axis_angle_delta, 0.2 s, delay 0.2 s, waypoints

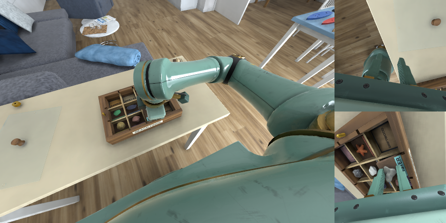R 408 -59 868, 30 7 -95, -95 16 -28, 27. L 320 422 977, 0 -1 -100, 84 -54 0, 36. Base. Camera 184 -27 1229, 46 -20 -86, -40 -92 0

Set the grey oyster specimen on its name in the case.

right position: 0.0 0.2 -1.3; rotation: -0.97 -0.07 -0.22 3.1; gripper: 2.3
left position: 0.0 0.0 0.0
base: 0.0 0.0 0.0
